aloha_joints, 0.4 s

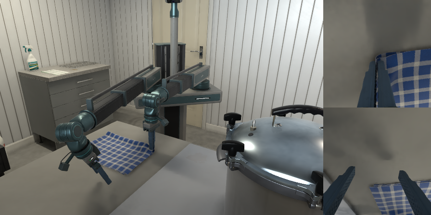R joints 27 233 234 13 -110 -146, 772 -488 45, -21 34 -92, -86 -51 1, 80. L joints -40 134 136 0 -90 -95, 566 -262 26, 0 -1 -100, 71 -70 0, 2. Torso joints 536. Camera 1536 -403 597, -92 18 -35, 20 98 -1
[-0.693, 0.134, 0.136, 0.008, -1.568, -1.656, 0.03, 0.476, 0.233, 0.234, 0.219, -1.915, -2.548, 1.00, 0.536]

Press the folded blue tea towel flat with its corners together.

[-0.698, 0.137, 0.139, -0.003, -1.567, -1.660, 0.00, 0.476, 0.233, 0.234, 0.219, -1.915, -2.548, 1.00, 0.536]
